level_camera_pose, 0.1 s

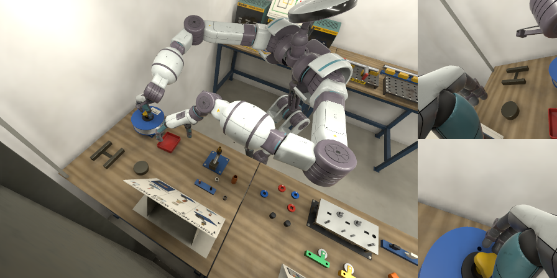R -323 866 824, 0 100 1, -67 -1 74, 57, tips 21 19 153, 34 97 155, 9 97 154. L -110 715 544, -13 99 -3, 97 13 18, 111, tips 21 8 153, 30 -124 155, 5 -124 155. Base. Camera 1000, 5 80 59, 100 -6 0
R419717456500600501433499574057t500500500i500500500m500500500 L473679386487599497597513518111t500500500i500500500m500500500 B500500500

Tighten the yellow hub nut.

R419716456500600500405500531058t500499500i500501500 L472679386487599497597513518111t499500500i500499500
